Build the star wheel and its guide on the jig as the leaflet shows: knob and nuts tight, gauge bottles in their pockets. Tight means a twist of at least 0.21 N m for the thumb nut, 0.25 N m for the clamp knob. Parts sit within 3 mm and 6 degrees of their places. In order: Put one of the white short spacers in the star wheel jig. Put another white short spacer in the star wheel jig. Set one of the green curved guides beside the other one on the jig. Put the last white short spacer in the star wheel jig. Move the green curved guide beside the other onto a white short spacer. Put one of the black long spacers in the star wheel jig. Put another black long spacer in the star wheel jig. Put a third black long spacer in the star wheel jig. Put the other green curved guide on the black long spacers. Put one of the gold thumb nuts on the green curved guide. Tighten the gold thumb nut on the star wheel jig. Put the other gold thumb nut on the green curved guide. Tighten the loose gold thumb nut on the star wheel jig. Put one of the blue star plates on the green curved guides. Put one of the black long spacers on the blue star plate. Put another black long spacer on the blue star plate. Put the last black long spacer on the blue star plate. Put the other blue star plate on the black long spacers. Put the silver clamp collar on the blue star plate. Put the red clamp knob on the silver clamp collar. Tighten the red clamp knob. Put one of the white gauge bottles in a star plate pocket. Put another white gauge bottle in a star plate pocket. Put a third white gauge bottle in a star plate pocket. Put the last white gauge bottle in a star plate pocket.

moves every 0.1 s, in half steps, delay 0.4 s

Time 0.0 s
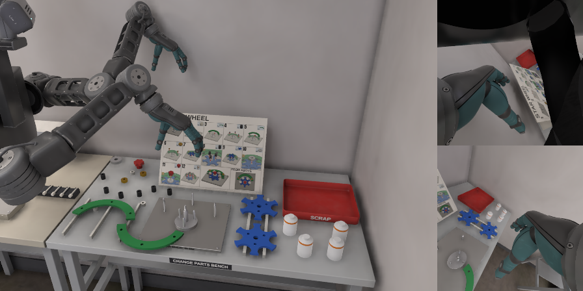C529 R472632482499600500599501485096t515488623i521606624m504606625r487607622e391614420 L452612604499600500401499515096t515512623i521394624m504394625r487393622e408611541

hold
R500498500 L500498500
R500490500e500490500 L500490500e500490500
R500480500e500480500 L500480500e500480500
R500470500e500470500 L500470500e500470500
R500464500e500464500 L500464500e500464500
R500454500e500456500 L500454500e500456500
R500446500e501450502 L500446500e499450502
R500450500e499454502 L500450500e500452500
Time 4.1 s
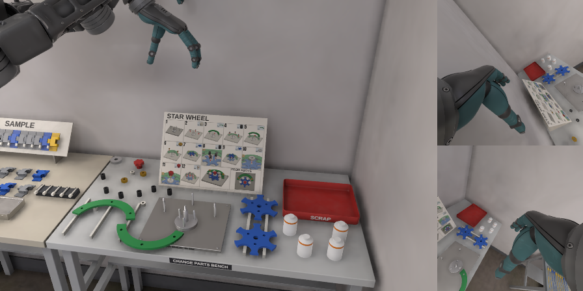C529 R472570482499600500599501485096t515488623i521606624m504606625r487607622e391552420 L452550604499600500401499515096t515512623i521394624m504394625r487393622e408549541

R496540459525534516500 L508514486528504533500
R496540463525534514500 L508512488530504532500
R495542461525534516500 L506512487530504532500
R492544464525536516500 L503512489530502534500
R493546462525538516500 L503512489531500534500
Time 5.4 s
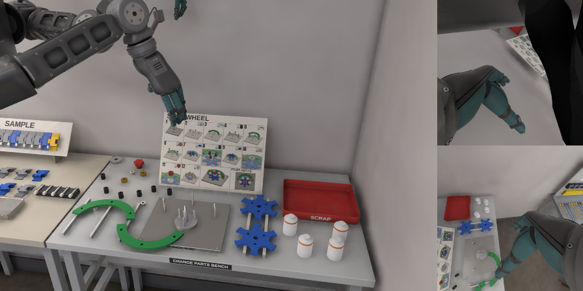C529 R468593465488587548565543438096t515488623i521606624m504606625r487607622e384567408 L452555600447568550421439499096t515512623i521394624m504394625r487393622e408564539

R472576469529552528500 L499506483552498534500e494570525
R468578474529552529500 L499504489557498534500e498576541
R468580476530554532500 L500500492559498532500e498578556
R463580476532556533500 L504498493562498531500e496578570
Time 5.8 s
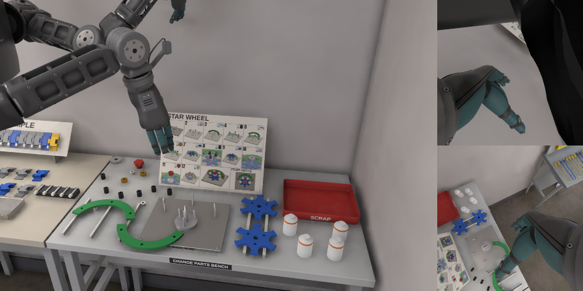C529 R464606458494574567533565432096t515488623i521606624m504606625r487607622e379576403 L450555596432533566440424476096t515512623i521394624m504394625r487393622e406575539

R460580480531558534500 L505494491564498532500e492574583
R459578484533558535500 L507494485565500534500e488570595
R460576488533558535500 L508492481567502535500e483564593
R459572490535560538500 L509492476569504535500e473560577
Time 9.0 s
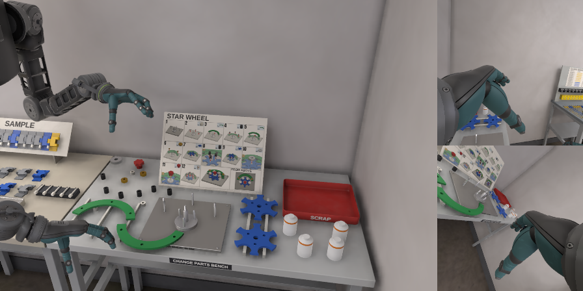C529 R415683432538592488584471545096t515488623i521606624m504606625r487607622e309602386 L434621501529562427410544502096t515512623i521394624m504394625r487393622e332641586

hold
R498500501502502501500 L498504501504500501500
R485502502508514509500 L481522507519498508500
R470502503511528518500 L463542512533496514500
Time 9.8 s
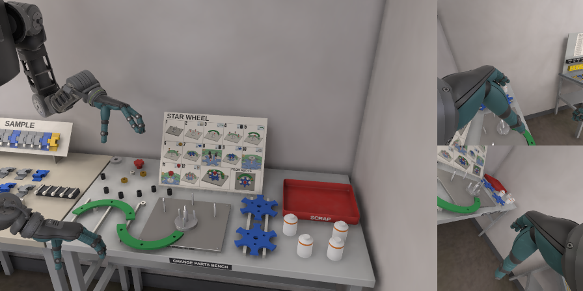C529 R409685432524597491595479522096t515488623i521606624m504606625r487607622e307602386 L426633504522582447406532510096t515512623i521394624m504394625r487393622e336640592

R475496507507520512500 L458532521540496518500e530502490
R489498503 L461526520537498517500
L476514512524500511500
hold
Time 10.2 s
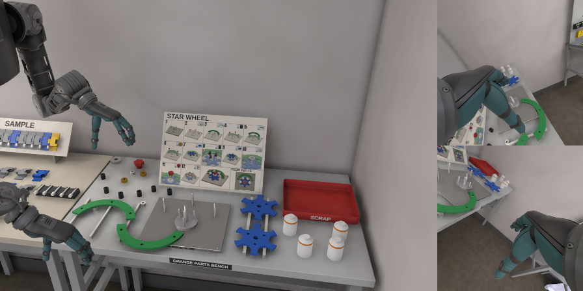C529 R400684434506600497600494494096t515488623i521606624m504606625r487607622e305602387 L416643510511596475402515515096t515512623i521394624m504394625r487393622e338640592

hold
L500500500
B501500501
B505500507
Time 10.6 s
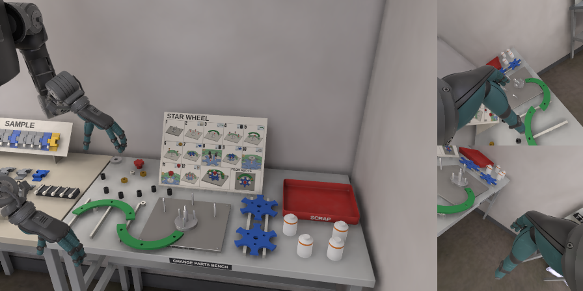C529 R396684435500600500599500485096t515488623i521606624m504606625r487607622e304602387 L408649514501600499401501515096t515512623i521394624m504394625r487393622e342641589

B514500520
B524499535
B534498548
B542498559
B548496568
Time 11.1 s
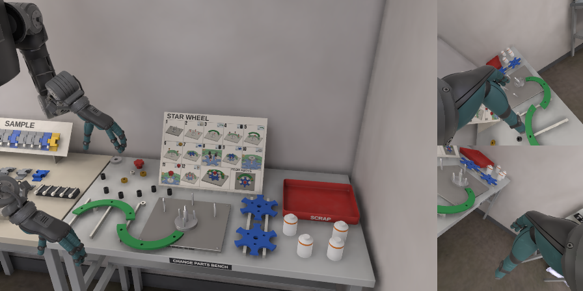C529 R397684436500600500599500486096t515488623i521606624m504606625r487607622e306602387 L409649515500600499401501514096t515512623i521394624m504394625r487393622e342641589

B552492573
B553488575
B552486575
B548485571
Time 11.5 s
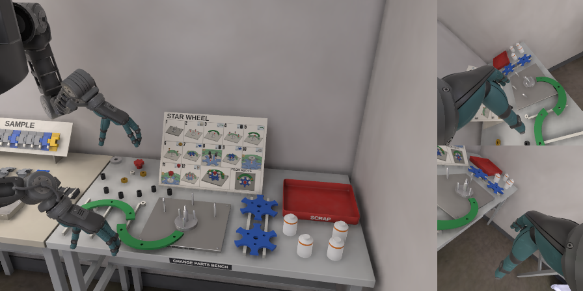C529 R425684447500600500600500502096t515488623i521606624m504606625r487607622e348602384 L424649527501600499400501499096t515512623i521394624m504394625r487393622e347641590

B542484564
B535484554
B527486543
B518490529
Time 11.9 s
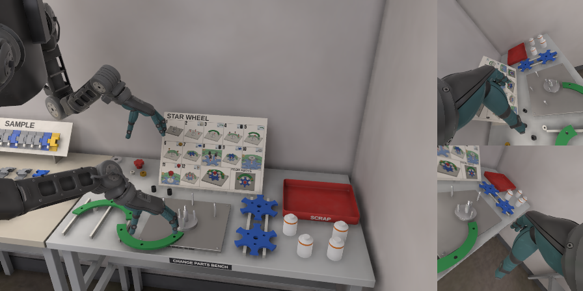C529 R457684462501600499598500521096t515488623i521606624m504606625r487607622e387602385 L440649541501600499402501479096t515512623i521394624m504394625r487393622e352641587

B508495514
B505497508
B510494516
R504498501500500500500 B519488531
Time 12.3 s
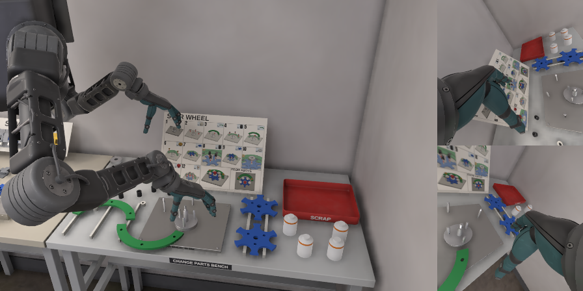C529 R481684477501600500593500537096t515488623i521606624m504606625r487607622e425602389 L451648552501600500407501464096t515512623i521394624m504394625r487393622e356641583

B529481545
B537474557
B542468567
B544463573
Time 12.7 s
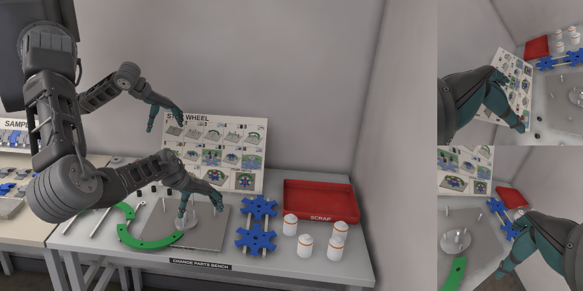C529 R485684481500600500591500541096t515488623i521606624m504606625r487607622e434602391 L453649555501600500409500459096t515512623i521394624m504394625r487393622e357641582

B544460575
B541459574
R499500502 B536459569
L498500499 B529462562
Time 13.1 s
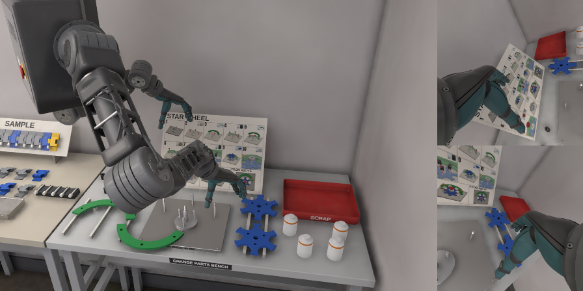C529 R506684496500600500583500555096t515488623i521606624m504606625r487607622e470602399 L462649564501600500416501445096t515512623i521394624m504394625r487393622e363641575

B523467552
B516475540
B510484526
hold
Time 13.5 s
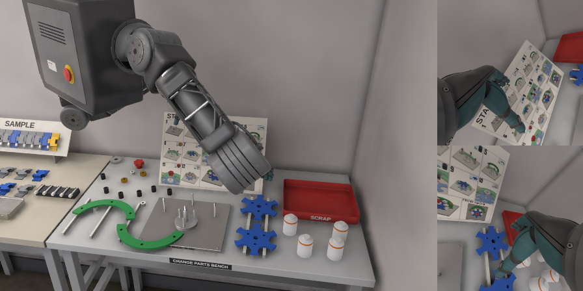C529 R532684520500600500568500573096t515488623i521606624m504606625r487607622e524602418 L474649574501600500432501427096t515512623i521394624m504394625r487393622e376641561

hold
hold
hold
hold
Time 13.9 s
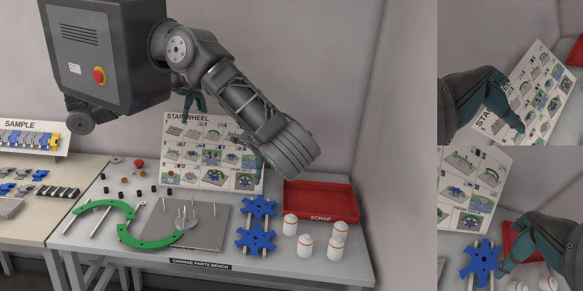C529 R541684530500600500560500580096t515488623i521606624m504606625r487607622e540602426 L477648578501600500440501420096t515512623i521394624m504394625r487393622e380641555

hold
hold
hold
Li501500500r500508501
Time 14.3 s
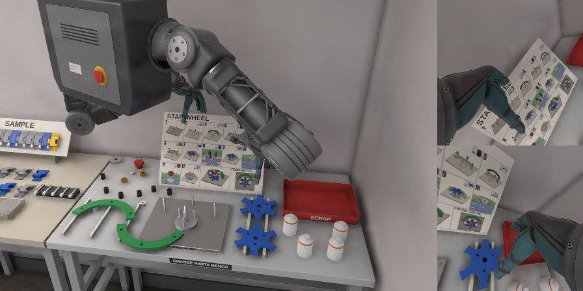C529 R541684529500600500560500580096t515488623i521606624m504606625r487607622e539602426 L477649578501600500439501420096t515512623i521394624m504394625r487393622e380641556

Li502500500m501500500r500538496
Li502500500m502500500r502562471
Lr502552450
Lr503525455
Lr501504475
hold
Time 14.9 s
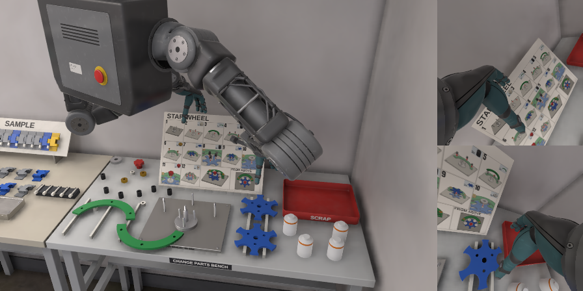C529 R541684529500600500560500580096t515488623i521606624m504606625r487607622e539602426 L477649578501600500440501420096t515512623i522395624m504394625r487408623e380641556

Lr500499496
L491506495500502500500t500489501i500515501m500512500r500500498
L472518488500506500500t500488501
L449534481500510500500t500487501i501512500m500512500
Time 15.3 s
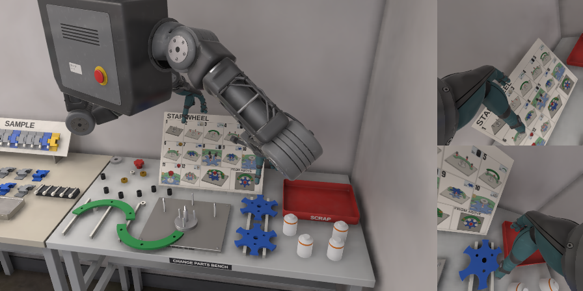C529 R541684529500600500560500580096t515488623i521606624m504606625r487607622e539602426 L477649578501600500440501420096t515512623i523394624m506394625r490460569e380641556

L430548475500512500500t500488500i501511500m500512500
L416560473500516500500t500488500i500512500m500512500
L406570472500518500500t500489500i500512500m500512500
L399574480500520500500t500489500i500512500m500512500
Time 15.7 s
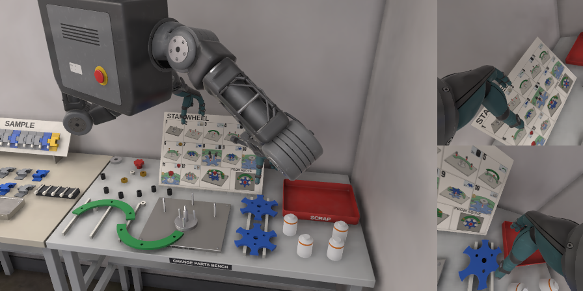C529 R541684529500600500560500580096t515488623i521606624m504606625r487607622e539602426 L474650577501600500438501422083t515503624i523407626m506403625r490460566e376640555

L397578490500520500500t500490500i500505500m500512500
L399580503499520502500t500490500i500505500m500505500e391400549
L401582516499520502500t500497500i500503500m500504500
L407580533500520500500t500497500
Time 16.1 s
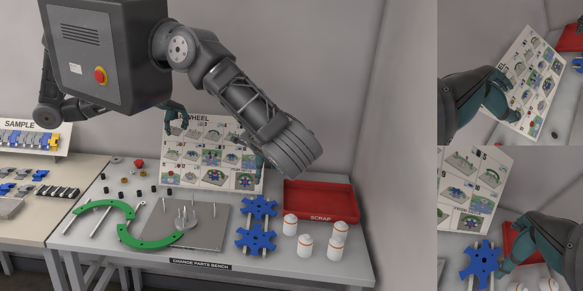C529 R541684529500600500560500580096t515488623i521606624m504606625r487607622e539602426 L455664571501600500428501430051t515487625i524423626m506420625r490460566e343628556

L410582542500520500500t500494499i499504499m500505499r500500499
L416582552500520500500t500499500i500501500m500501500r500499500
L421580560500520500500t499500500i500499500r500499500
L432576561500520500500t500502500r500500501
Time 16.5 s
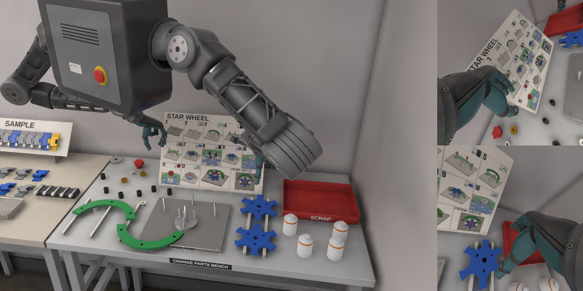C529 R541684529500600500560500580096t515488623i521606624m504606625r487607622e539602426 L436679572500600501420500441035t515478625i524429626m506428625r490460566e327612564

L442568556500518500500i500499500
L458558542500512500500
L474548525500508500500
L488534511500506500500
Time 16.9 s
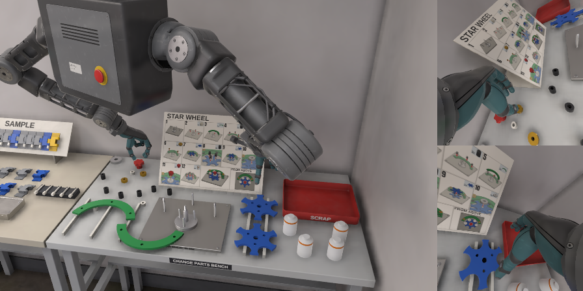C529 R541684529500600500560500580096t515488623i521606624m504606625r487607622e539602426 L416698584500600500411500455031t515476624i524431625m506430625r490459566e320597575

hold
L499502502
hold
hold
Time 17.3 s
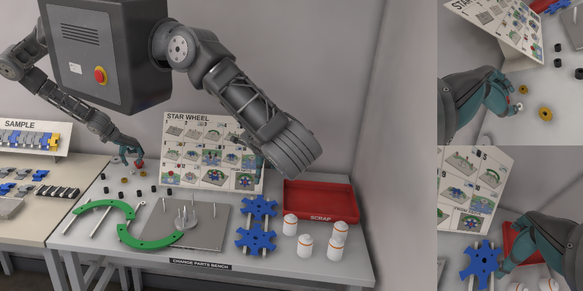C529 R541684529500600500560500580096t515488623i521606624m504606625r487607622e539602426 L408710592500600500407501463032t515477624i524430625m506430625r490460567e322598577

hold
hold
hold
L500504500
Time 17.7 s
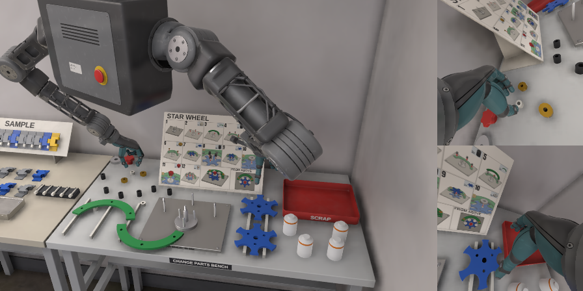C529 R541684529500600500560500580096t515488623i521606624m504606625r487607622e539602426 L408711593500600500407501464032t515477624i524430625m506430625r490460567e322598577

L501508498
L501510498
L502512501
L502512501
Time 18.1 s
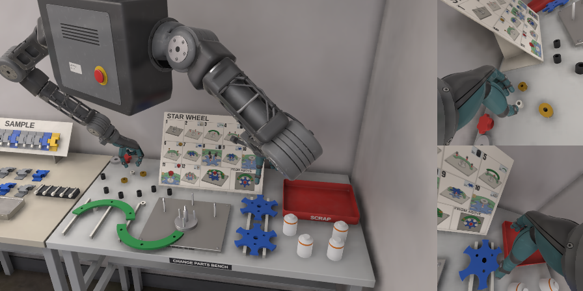C529 R541684529500600500560500580096t515488623i521606624m504606625r487607622e539602426 L408711593500600500407500464032t515477624i524430625m506430625r490460567e322598577

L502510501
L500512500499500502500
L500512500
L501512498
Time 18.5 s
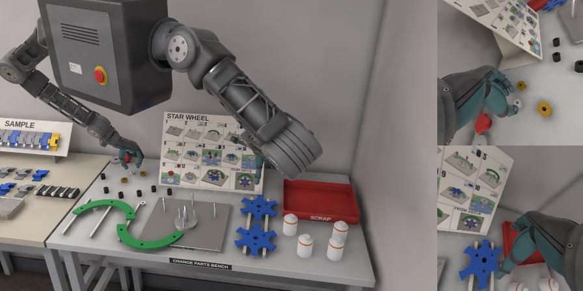C529 R541684529500600500560500580096t515488623i521606624m504606625r487607622e539602426 L408713592500600500407500464032t515477624i524430625m506430625r490460567e323600576

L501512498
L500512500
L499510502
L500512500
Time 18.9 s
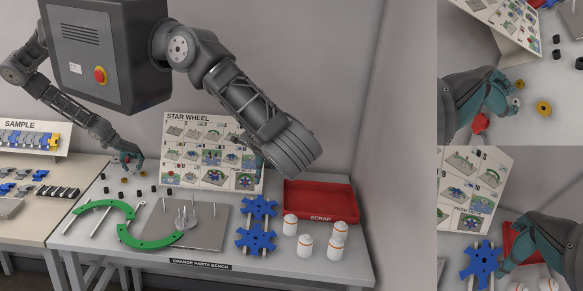C529 R541684529500600500560500580096t515488623i521606624m504606625r487607622e539602426 L408715593500600500407500463032t515477624i524430625m506430625r490460567e324602576

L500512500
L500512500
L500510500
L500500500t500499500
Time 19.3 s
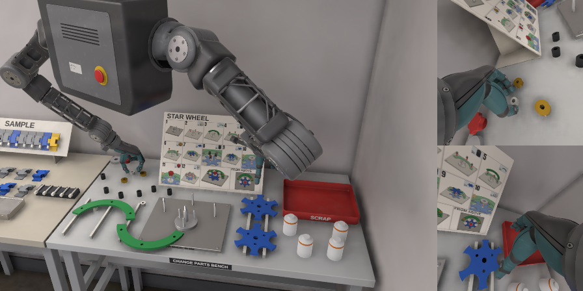C529 R541684529500600500560500580096t515488623i521606624m504606625r487607622e539602426 L408718592500600500407500464032t515477624i524430625m506430625r490460567e325604575

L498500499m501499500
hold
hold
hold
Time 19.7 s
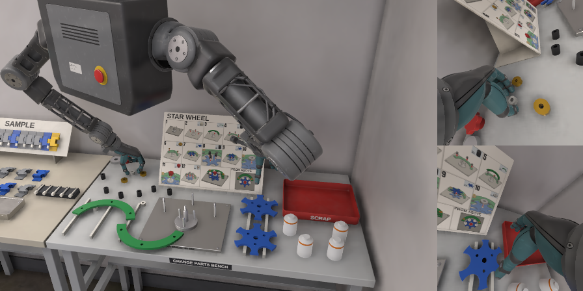C529 R541684530500600500560500580096t515488623i521606624m504606625r487607622e539602426 L408719592500600500407500464032t515477624i524430625m506431625r490460567e325605575

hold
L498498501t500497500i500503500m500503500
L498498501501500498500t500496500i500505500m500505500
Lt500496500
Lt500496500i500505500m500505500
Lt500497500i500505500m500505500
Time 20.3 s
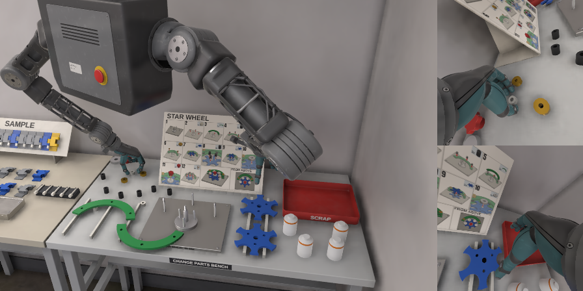C529 R541684529500600500560500580096t515488623i521606624m504606625r487607622e539602426 L408719592499600500407500464030t515475624i524431625m507430625r490460567e325605575

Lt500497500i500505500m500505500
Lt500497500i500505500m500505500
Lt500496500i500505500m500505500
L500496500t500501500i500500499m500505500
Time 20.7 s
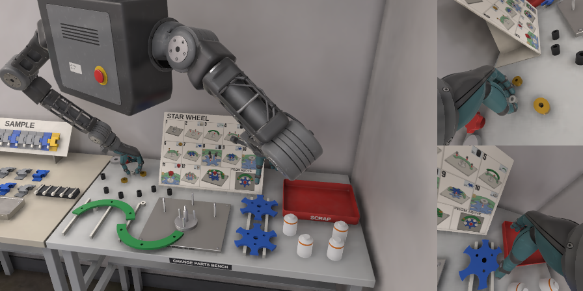C529 R541684529500600500560500580096t515488623i521606624m504606625r487607622e539602426 L408719593500600500407501464020t515471624i524436625m507436625r490460567e325605574

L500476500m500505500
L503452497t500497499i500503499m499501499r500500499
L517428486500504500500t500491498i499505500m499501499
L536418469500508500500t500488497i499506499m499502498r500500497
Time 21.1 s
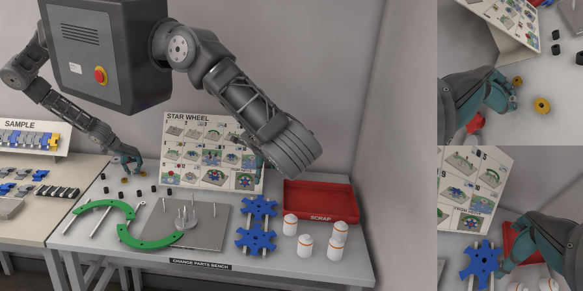C529 R541684529500600500560500580096t515488623i521606624m504606625r487607622e539602426 L408719593500600500407501464013t515469625i524441626m507442625r490460567e325605574

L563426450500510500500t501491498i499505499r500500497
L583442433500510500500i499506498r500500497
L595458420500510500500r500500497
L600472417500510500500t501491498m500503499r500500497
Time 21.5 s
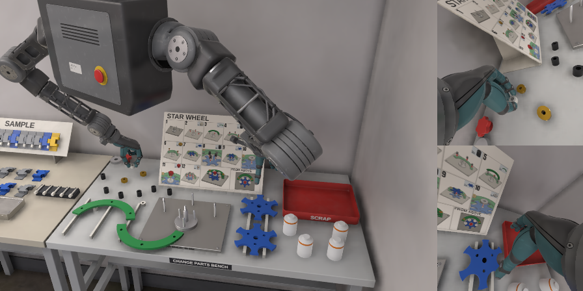C529 R541684529500600500560500580096t515488623i521606624m504606625r487607622e539602426 L410708590500600501406501465012t515469624i524441626m506444625r490460566e322599577

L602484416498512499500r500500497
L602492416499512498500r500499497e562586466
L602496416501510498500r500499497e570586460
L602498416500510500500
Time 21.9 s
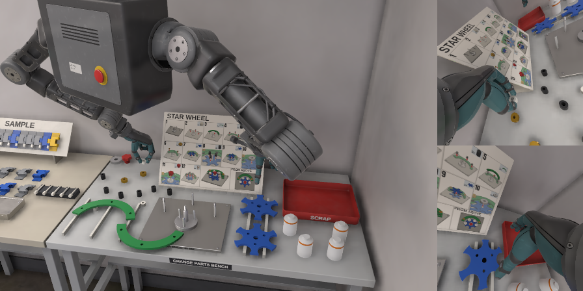C529 R541684529500600500560500580096t515488623i521606624m504606625r487607622e539602426 L427696576500600501404500472011t515468624i524442626m506444625r490460561e325601578

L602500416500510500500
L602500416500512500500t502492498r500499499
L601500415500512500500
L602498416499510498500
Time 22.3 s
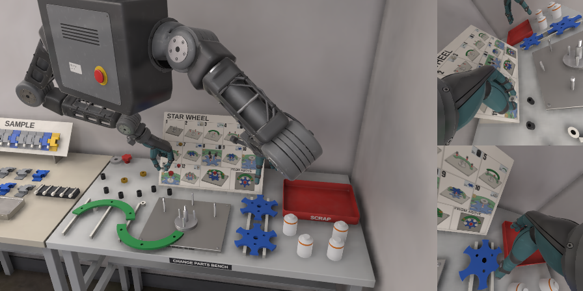C529 R541684529500600500560500580096t515488623i521606624m504606625r487607622e539602426 L449695558501600501402501480011t514468624i524441626m506444625r490459558e337619571

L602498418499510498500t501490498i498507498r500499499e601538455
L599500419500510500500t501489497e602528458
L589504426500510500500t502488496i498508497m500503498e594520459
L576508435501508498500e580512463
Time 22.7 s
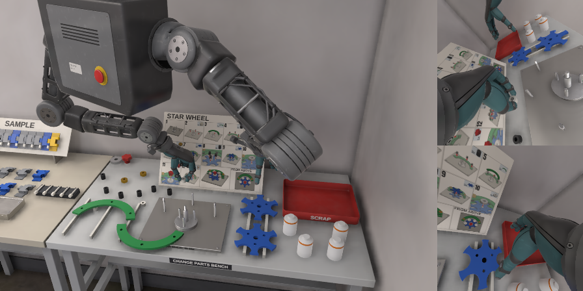C529 R541684529501600500560500580096t515488623i521606624m504606625r487607622e539602426 L470695540500600500401500488011t515468624i524441626m506444625r490458557e356634560

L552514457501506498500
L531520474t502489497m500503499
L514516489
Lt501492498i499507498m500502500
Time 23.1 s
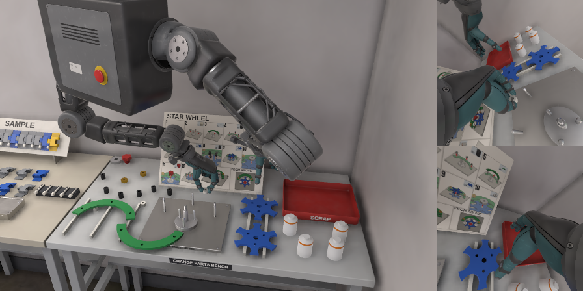C529 R541684529501600500560500580096t515488623i521606624m504606625r487607622e539602426 L490696523501600500400501495010t515468624i523441626m506444625r490457556e377641550

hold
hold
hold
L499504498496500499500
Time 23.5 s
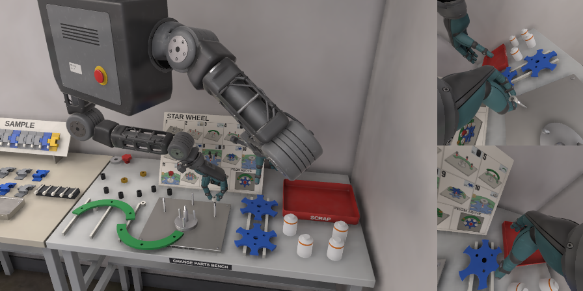C529 R541684529500600500560500580096t515488623i521606624m504606625r487607622e539602426 L496699518501600500400501497011t515468624i523441626m506444625r490457556e386641546

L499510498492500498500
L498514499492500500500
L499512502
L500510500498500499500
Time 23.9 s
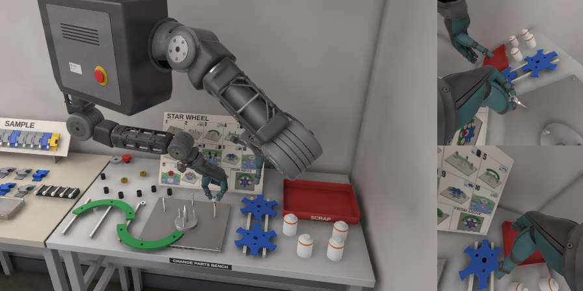C529 R541684529500600500560500580096t515488623i521606624m504606625r487607622e539602426 L496699518502600500400502496011t515468624i524442626m506444625r490457556e386641546

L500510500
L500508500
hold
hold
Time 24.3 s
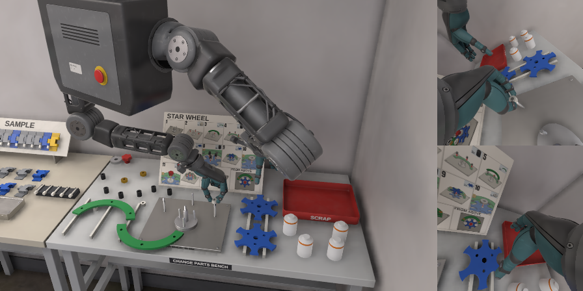C529 R541684529500600500560500580096t515488623i521606624m504606625r487607622e539602426 L496701517502600496400502496011t515468624i524442626m506444625r490457556e385641546

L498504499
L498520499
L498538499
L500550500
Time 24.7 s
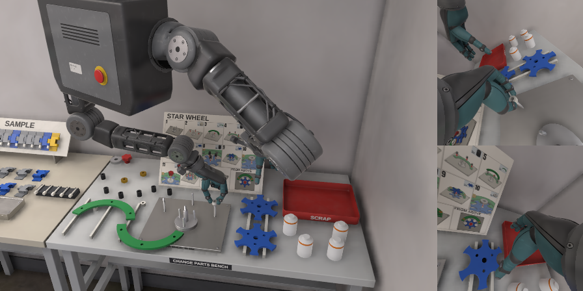C529 R541684529500600500560500580096t515488623i521606624m504606625r487607622e539602426 L496702517502600495400502496011t514468624i524442626m506444625r490457556e386641546

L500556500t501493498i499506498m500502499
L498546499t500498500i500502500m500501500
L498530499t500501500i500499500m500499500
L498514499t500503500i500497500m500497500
